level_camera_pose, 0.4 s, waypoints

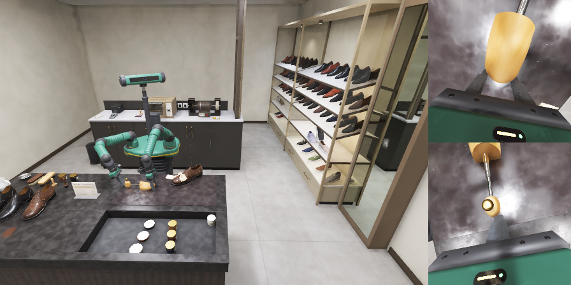R -764 1061 1444, 32 95 -1, -3 0 -100, 0. L -497 1072 1433, 13 99 -1, 3 0 100, 57. Base. Camera 2045, 0 43 91, 100 0 0
R309765611532595499497500400000 L376768608513599499503500600057 B500500500

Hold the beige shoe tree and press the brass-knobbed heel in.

R312765611534594499497500400000 L373768608511599500503500600054
